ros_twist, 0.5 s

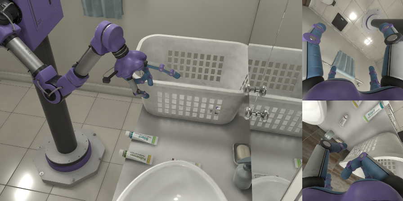R 705 -336 1143, 51 2 -86, -3 100 0, 55, tips 0 -37 179, -26 0 113, 0 37 179, -140 0 161. L 329 363 1307, 0 0 -100, 0 -100 0, 195, tips 0 110 179, 110 0 179, 0 -110 179, -110 0 179. Camera 931 -1228 1968, -17 70 -70, 97 23 0

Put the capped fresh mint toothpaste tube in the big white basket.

right_twist: {linear: {x: -0.101, y: -0.032, z: -0.204}, angular: {x: -0.02, y: 0.28, z: 0.00}}
right_gripper: {position: 0.054}
right_thumb: {thumb_x: 0.000, thumb_y: 0.000, thumb_z: 0.000}
right_index: {index_x: 0.000, index_y: 0.000, index_z: 0.000}
right_middle: {middle_x: 0.000, middle_y: 0.000, middle_z: 0.000}
right_ring: {ring_x: 0.000, ring_y: 0.000, ring_z: 0.000}
left_twist: {linear: {x: 0.000, y: 0.000, z: 0.000}, angular: {x: 0.00, y: 0.00, z: 0.00}}
left_gripper: {position: 0.195}
left_thumb: {thumb_x: 0.000, thumb_y: 0.000, thumb_z: 0.000}
left_index: {index_x: 0.000, index_y: 0.000, index_z: 0.000}
left_middle: {middle_x: 0.000, middle_y: 0.000, middle_z: 0.000}
left_ring: {ring_x: 0.000, ring_y: 0.000, ring_z: 0.000}
